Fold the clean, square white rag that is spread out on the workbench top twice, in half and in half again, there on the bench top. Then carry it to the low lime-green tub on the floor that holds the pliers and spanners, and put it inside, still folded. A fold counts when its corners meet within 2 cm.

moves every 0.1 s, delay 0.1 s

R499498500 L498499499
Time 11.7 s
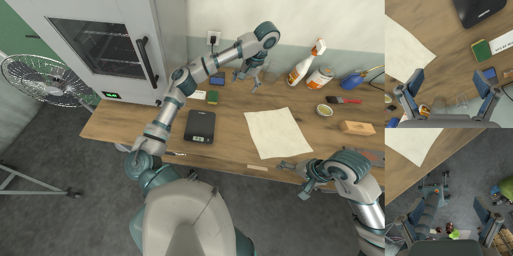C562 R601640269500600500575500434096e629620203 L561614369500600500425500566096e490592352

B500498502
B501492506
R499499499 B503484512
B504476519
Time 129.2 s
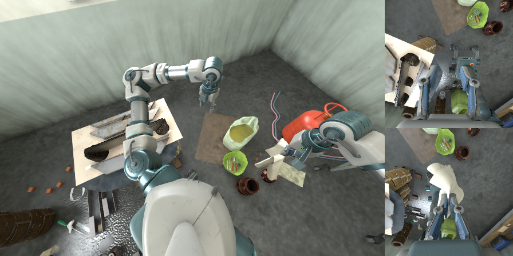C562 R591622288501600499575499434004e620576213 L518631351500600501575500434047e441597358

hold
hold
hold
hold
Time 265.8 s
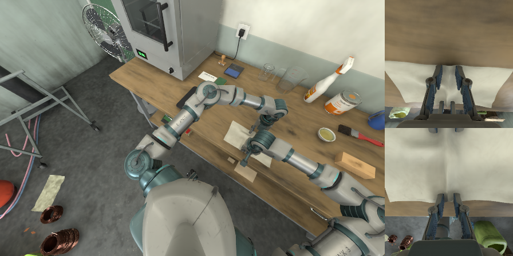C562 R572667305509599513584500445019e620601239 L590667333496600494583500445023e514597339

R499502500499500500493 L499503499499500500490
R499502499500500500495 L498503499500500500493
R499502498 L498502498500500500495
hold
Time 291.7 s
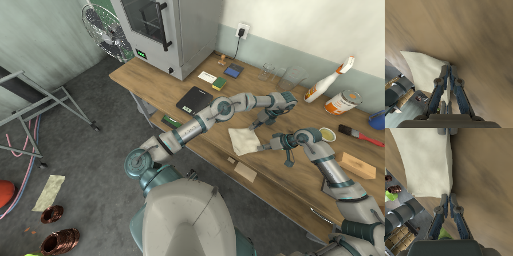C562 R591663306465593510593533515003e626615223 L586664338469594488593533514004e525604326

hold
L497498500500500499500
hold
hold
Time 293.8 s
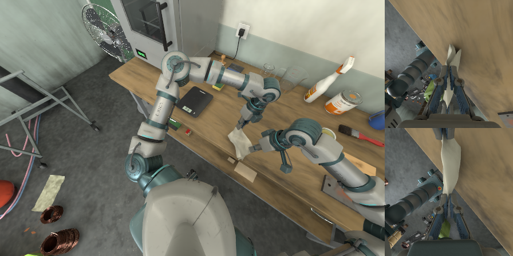C562 R565633296481598511595515528003e622595228 L555634325488599490595514529004e484572346

R467486484501487497500 L464484483500491497500
R467491482500485498500e492490512 L465490483500490499500
R470494482500484499500e493492510 L466494484500488500500
R479497486500487500500 L467497482500488501500
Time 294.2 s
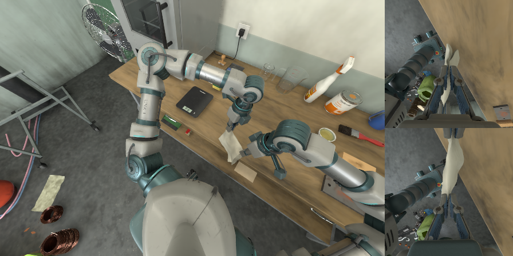C562 R552627289485598509589510545003e619588233 L541628318495599490591509541004e468567347

R487499491499491501500 L468499481499488501500
R492500494499494501500 L473500483499489500500
R494501495500496501500 L479501487500491501500
L489500492500495501500
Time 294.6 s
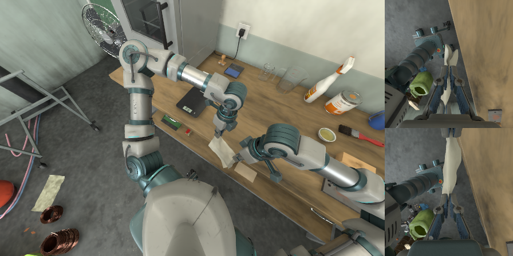C562 R545626285483598506581510558003e617588236 L527628311497599489582509556004e456565347

R500499498 L497499496
hold
hold
hold
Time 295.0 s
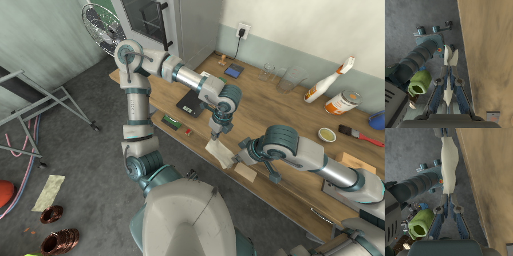C562 R544627284483598506580510560003e617588236 L524628309496599489580510560004e454565347

hold
L501498498
R501498498 L502498498
hold
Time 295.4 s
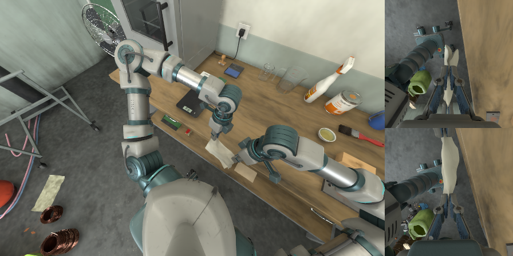C562 R544627284483598506580510559003e617588236 L525628309496599489580510560004e454565346

R500499498
hold
hold
hold
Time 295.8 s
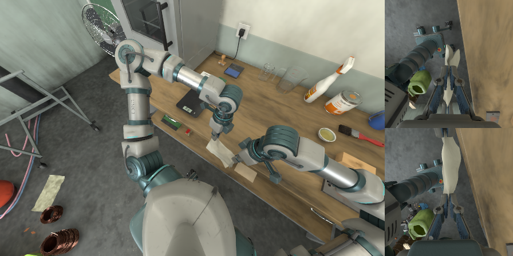C562 R544626284483598506580510559003e618588236 L525628309496599489580510560004e454565346

B500499503
B502494513
B504488527
B505482540
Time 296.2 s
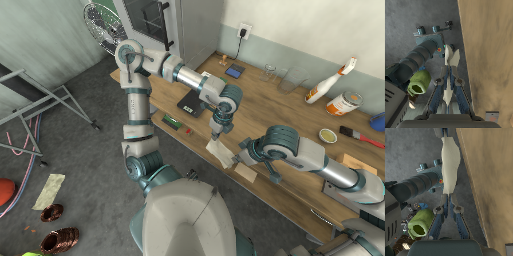C562 R545626284483598506580510559003e618588236 L525628309497599489580509560004e455565346

B506476552
B508472562
B510469568
B510468571
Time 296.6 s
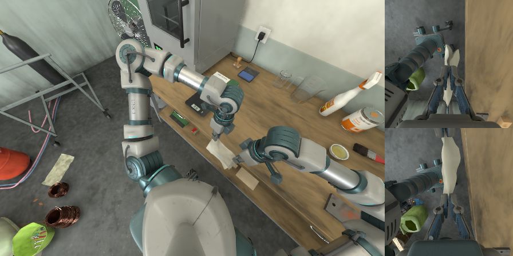C562 R545626283483598506580510559003e619588234 L526628308497599489580509560004e457564345

B510469572
B510471569
B509472564
B508476555
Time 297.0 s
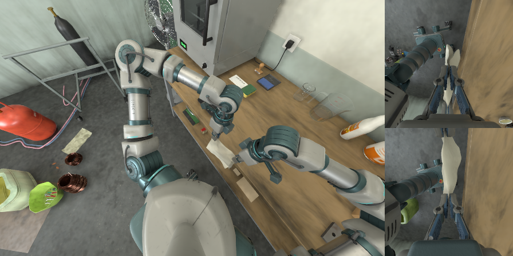C562 R544627284483598506580511559003e617588236 L525628309496599489580510560004e454565347

B506481545
B504486532
B502492518
hold
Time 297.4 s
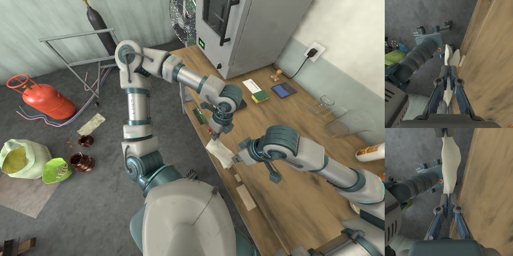C562 R544627284482598506580511559003e616588237 L524628309496599489580510560004e453565347

hold
hold
hold
hold
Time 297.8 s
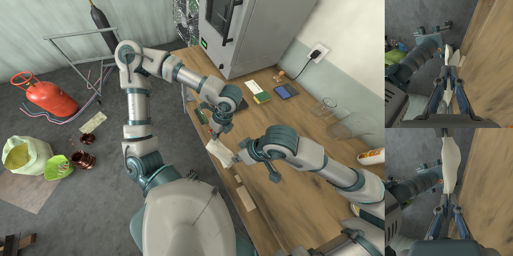C562 R544627284483598506580510559003e617588236 L525628309496599489580510560004e454565347

hold
hold
hold
hold
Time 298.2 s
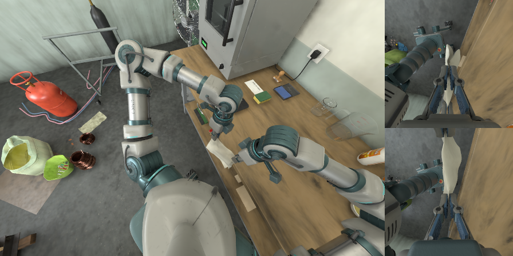C562 R544627284483598506580510559003e618588236 L525628309496599489580510560004e454565346

hold
hold
hold
hold
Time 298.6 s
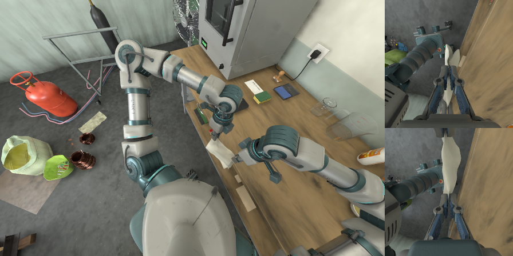C562 R544627284483598506580510559003e618588236 L525628309496599489580510560004e454565346

hold
R501511499499500502500 L501509500499500502500
R502524499498499503500 L502520501498500503500
R504530500497499504500 L503527502497499504500
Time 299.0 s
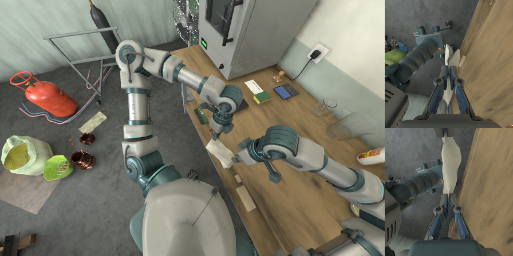C562 R545629284482598505580512559003e618590236 L525630309495599488580511560004e456565347

R505530500496499505500 L504528501496499505500
R510527501496500506500e509524491 L510526503496500506500
R517522503496501507500 L517522507496502506500
R523513506496503507500 L524513510495503507500
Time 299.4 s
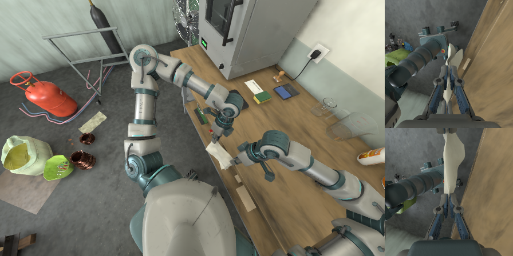C562 R547642285474597499578521559003e622601234 L528642310487598482578521559004e463571350

R525505509496503507500 L528505512495503507500
R524501510496503506500 L529501513496503506500
R524502509496504506500 L529500513496503506500
R524505510496506505500e503519494 L529502512497504505500
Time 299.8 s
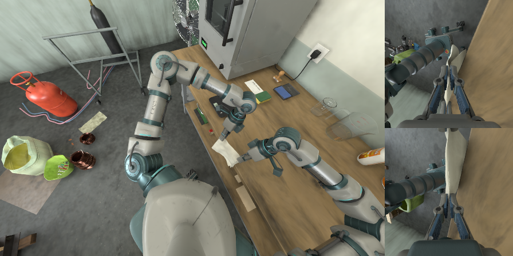C562 R557646289464593494577534554003e624608229 L539646316476594476578534553004e477577351

R525508510497508504500e502525495 L529506511498506504500
R523510509499510502500e502520493 L528509511499509502500
R520511507500511500500 L527510511500511500500
R515508505500510500500 L527510510501511499500
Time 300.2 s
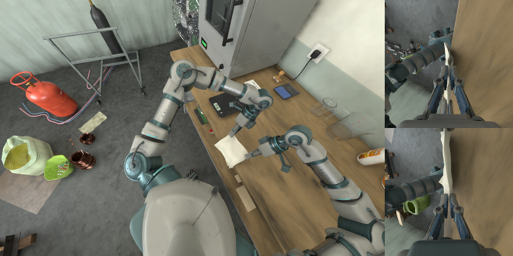C562 R568650294457590495580541543003e625617226 L552649322467591474580541544004e492583347

R511506504500508500500 L527509510501511499500
R510506505500507499500 L528509512501511499500
R512508506500509499500 L529510512501511499500
R516510507500512500500 L528510511501511499500
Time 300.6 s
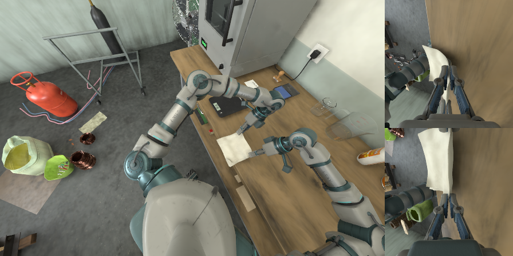C562 R575654297457590500585541532003e626619223 L565654327464591480586541530004e506589342

R520512508500513500500 L526510510501511499500
R522515510501513500500 L526511511501510499500
R521516511501511500500 L525512512501509499500
R515511508500507499500 L521511510501507500500
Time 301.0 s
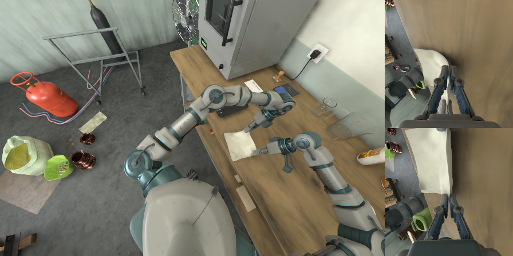C562 R583660301457590508590541516003e627622219 L578659332461591485590541516004e520598332

R508504504500504499500 L515509507502506499500
R502501502 L506504504502504499500
hold
L497498500
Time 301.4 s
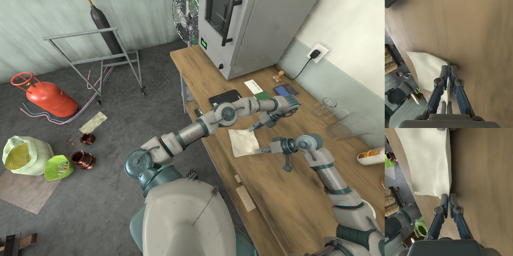C562 R588664303458590512591541509003e626623219 L585664336460591490591541509004e529606321

hold
hold
hold
hold
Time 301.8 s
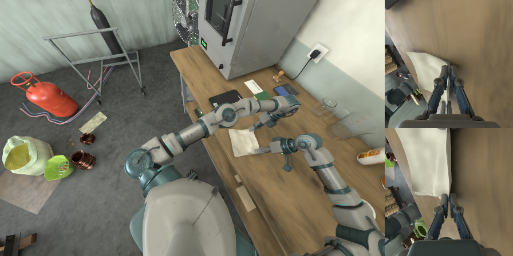C562 R588664303458590512591541509003e626623219 L585664336460591490591541509004e529606321

hold
R497498501
hold
hold
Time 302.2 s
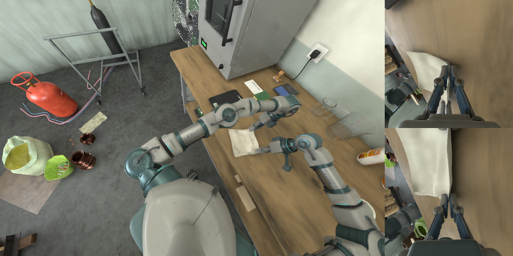C562 R588664304458590512591541509003e626623219 L585664336460591490591541509004e529606321

R498499500500500500516 L496499499500500500515
L496498498
R498498499500500500522 L496498498500500500522
R499495499 L497496498
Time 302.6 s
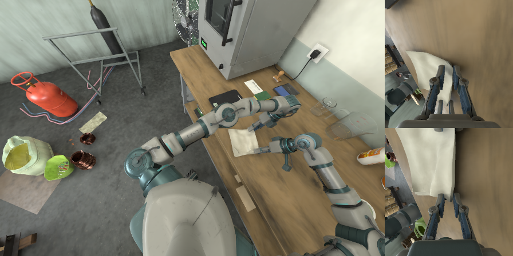C562 R588664304458590512591541509023e626623219 L585664336460591490591541509024e529606321

R501493499 L499495498
R504491500 L502492499
R506489501 L505488499500501499500
R506488501500500498500 L502489499500501498500e508511484
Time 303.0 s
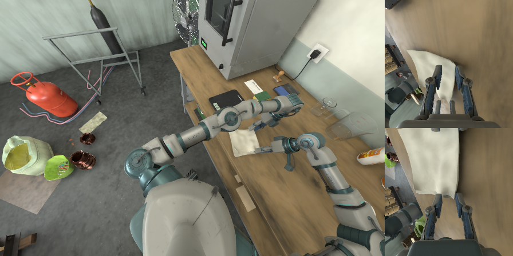C562 R589661303458590512591541509029e627622219 L587661336460591490591541509029e532607317

R502487500500500494504e500488503 L498492499501500495504e486496526
R498486501501500491500 L494489500501499491500
R496485501501500490500 L493486499501500490500
R494488498499505491495 L490489501501500490497
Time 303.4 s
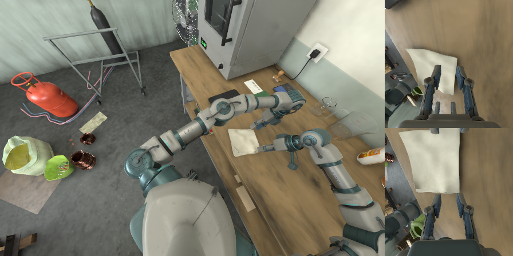C562 R590656304467593513594532510033e626617220 L587657336469595491594532509033e526606325

R492492496496511492492 L484492505502501490496
R489494494494517492500 L478494510502502489500
R487494494492521492500 L476493512502502488500
R485494493492523491500 L477493511502501489500
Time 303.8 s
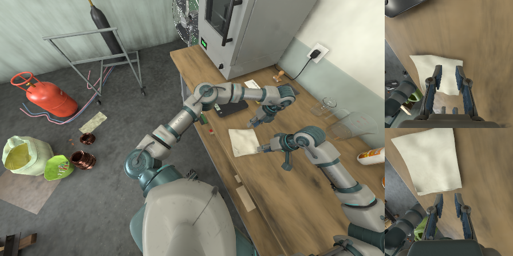C562 R587653302481598511597520489025e626612222 L581654339484599495598516507029e511601340

R484494493492523491494 L480494509502501491500
R484495493492523492500 L483497506502502493500
R485498493492524493495 L484500506502501494503
R485500494495525495500 L484502505501501496503
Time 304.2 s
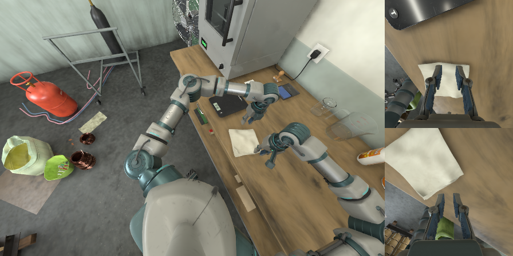C562 R581651299497600503588504453016e624606228 L574653342498600500600502505029e497599350

R486500494498526498496e496494508 L484502503500500499503
R486502494499527500500e497494505 L484502501500500500495
R486505494500527500500e498498504 L484502501500500500494
R485506494500527500500e498502505 L484503501
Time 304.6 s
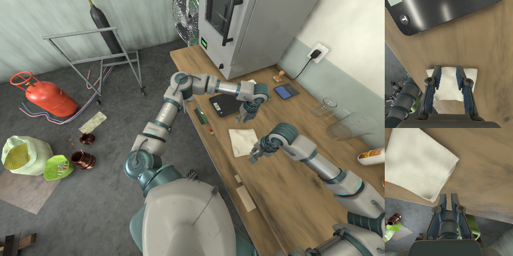C562 R575653296500600500563500422010e622603232 L567654344501600501600499505027e488600354

R485507494500526500496 L485505501
R486505495500524500500 L487504501
R488504495500522501495 L489503501
R490503495500518501500 L490502500
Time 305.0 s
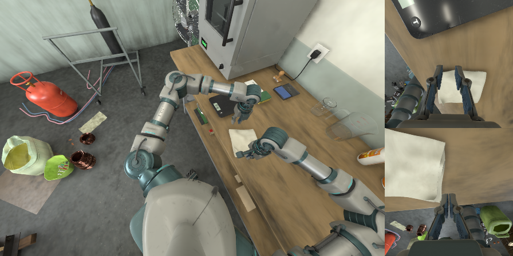C562 R569656294501600500529500404000e621603234 L561657345501600500600499505026e482600356

R492502496500514500500 L492502499
R495500498500509500500 L495501499
R498499499
R499499499
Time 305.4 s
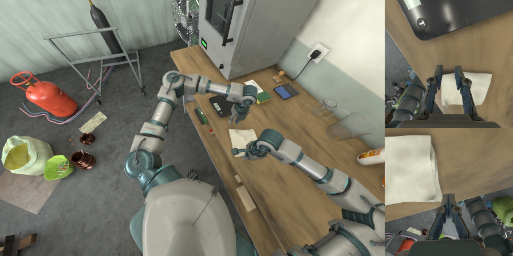C562 R567657293500600499511499401000e621603235 L559658345501600500600499505026e480601357

R499499499500500500500
hold
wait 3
R501498498 L499498500
hold
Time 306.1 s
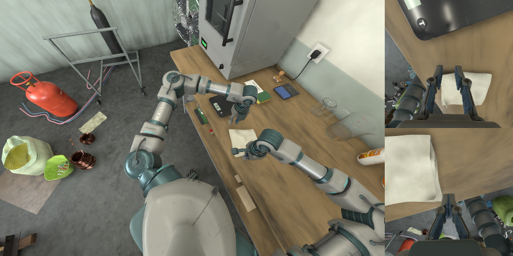C562 R566657293500600499511499401000e621603235 L559658345500600500600500505026e480601357

hold
R500500499 L500500499
R499504501 L502505497500501500500
R497509504500499500500 L504510495
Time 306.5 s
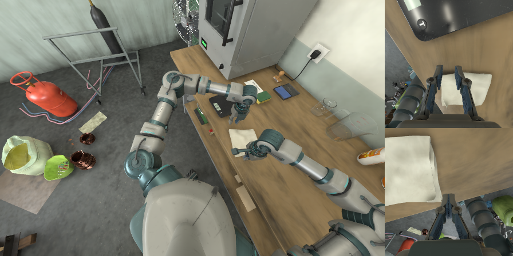C562 R567658293500600499511499401000e621604235 L559658345501600500600499505026e480601357

R497512506501498500500 L506512495500501500500
R498513507501498500500 L507514496500502500500
R498511506 L506512497
R498508504500499500500 L505510498500501500500
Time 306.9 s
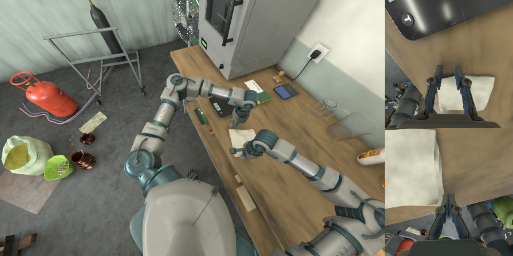C562 R566663296500600500513500401000e620607237 L562665344500600500600500503026e483604357

R498503501 L503505498
hold
hold
hold
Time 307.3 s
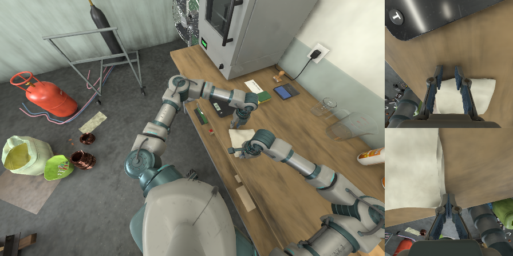C562 R565665297500600500514500401000e620608239 L563667343500600500600500502026e484606356

R494499498
R488500497501499500500
R487502496
R490504496
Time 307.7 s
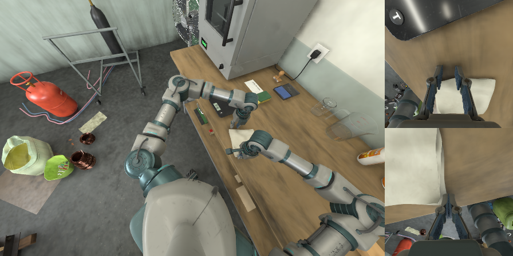C562 R562666296500600501515501401000e619608240 L563667343500600500600500502026e484606356

R494503498
hold
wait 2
R500499498
R500500499
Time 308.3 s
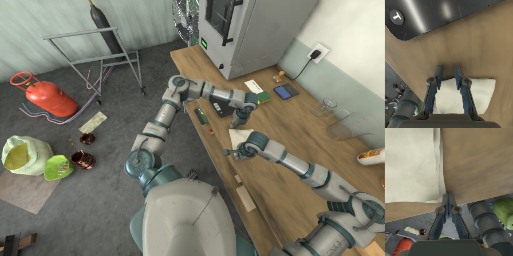C562 R560667296500600500515500401000e618609241 L563667343500600500600500502026e484606356

R499501499
R499501499
R500501499
hold
hold
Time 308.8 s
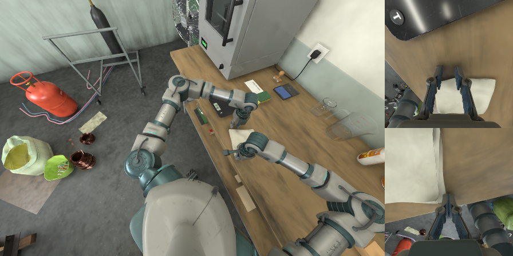C562 R560668296500600501515501401000e619610241 L563667343500600500600500502026e484606357

hold
L500498496
L500498493
L500498492
L500498492
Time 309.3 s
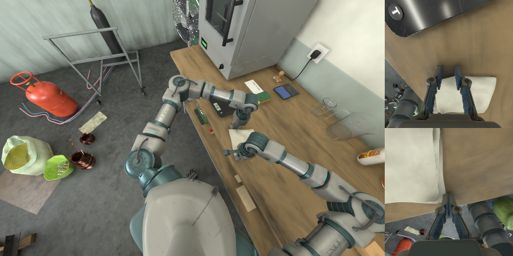C562 R560668296500600501515501401000e619610241 L563667342500600500600500502026e485606357

L500498492
L500498493
L500498495
hold
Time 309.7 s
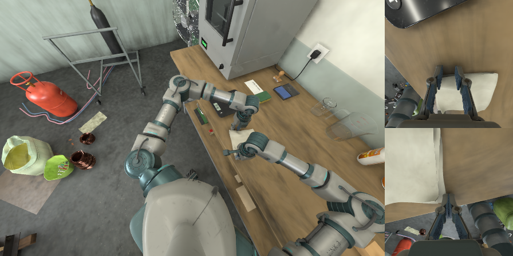C562 R560668296500600501515501401000e619610241 L563667339500600500600500502026e485606356

L500499499
hold
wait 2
R501494498499501500500 L499497505501500500500
R503489497 L498495511
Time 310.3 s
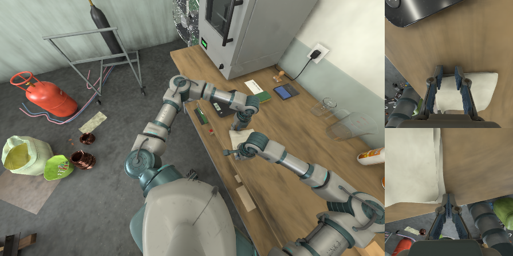C562 R560668296500600501515501401000e619610241 L563667339500600500600500502026e486606356

R508490499499499499500 L497491511
R513493502500497499500 L497489508
R516495503500496500500 L498491505
R518497504500496500500 L499493503
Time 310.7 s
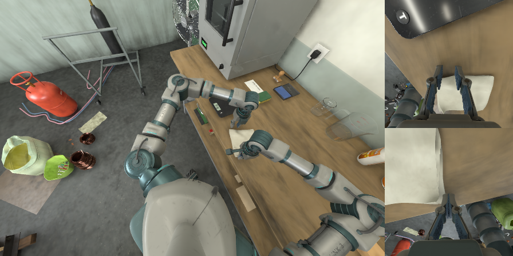C562 R564664296501600499516499401000e619608239 L562664343500600501600500502026e484604356

R516498504500497500500 L499490503
R513498503500497500500 L499486505
R507499504500497500500 L499483504
R503500505500497499500 L498481503
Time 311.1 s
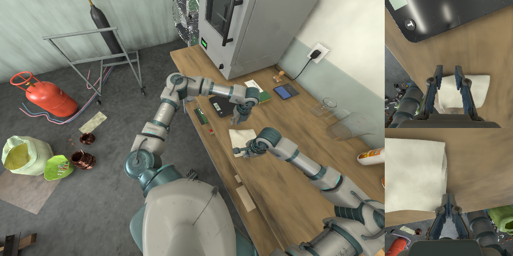C562 R571664298500600499522499402000e621608236 L562660345500600501600500502026e483603357

R500500508500497499500 L499484502
R497500512501497500500 L500487501
R496500513501497500500 L499490500
R495500513500496500500 L499490499
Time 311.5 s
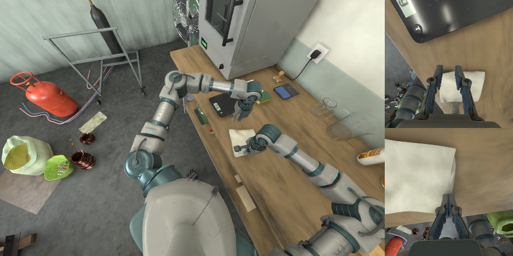C562 R571664302500600499526499403000e620608239 L562653347500600501600500502026e483600356

R494501509500497500500 L499486501
R492501504500498500500 L499482502
R489501499 L498481502
R485501495 L498481502
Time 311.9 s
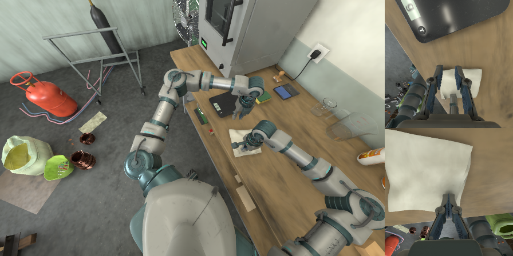C562 R569665306500600499530499405000e617609243 L562648348500600501600500502026e482597356

R483501492 L499484501
R483500490 L499487500
R484500490 L500491499
R486500492 L500495499
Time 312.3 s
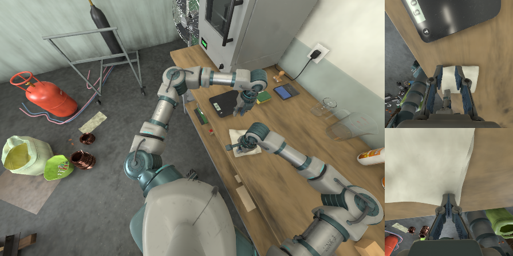C562 R562666304501600499531499405000e616609246 L561641349500600501600500502026e482594355

R492500495
hold
hold
hold
R501492499501503500514
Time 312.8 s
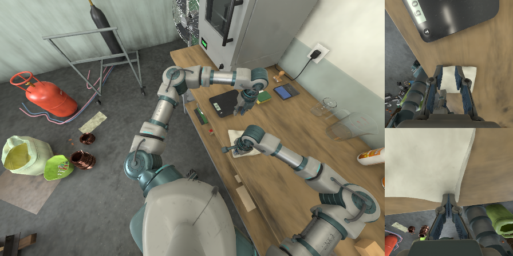C562 R558667302501600499531499405000e615610247 L561641349500600501600500502026e482594355

R503485499501506500534
R505483499501510500500
R505486499500512500500
R503491499500508500500
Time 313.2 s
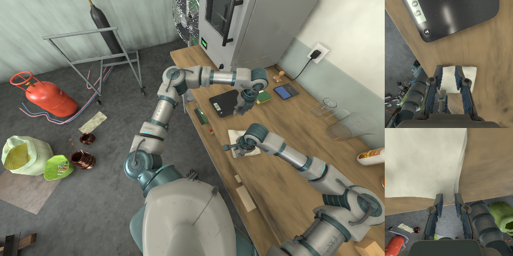C562 R560662302500600500522500402033e616607245 L561641349500600501600500502026e482594355

hold
hold
R500499499 L506503489500500501496e510498496
R500500499500500500503 L514507478499499502492
